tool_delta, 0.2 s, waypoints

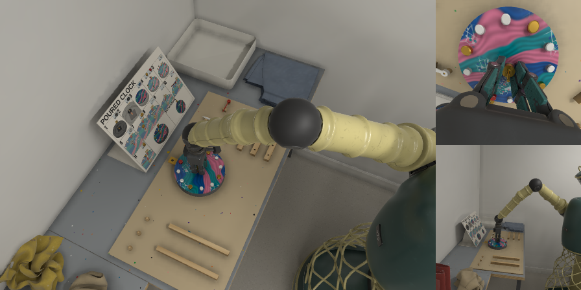R -88 1268 659, 1 100 0, -23 0 -97, 23. Base. Camera 1336, -1 86 51, 100 1 0

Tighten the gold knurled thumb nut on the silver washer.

R500501500500500501515 B500500500
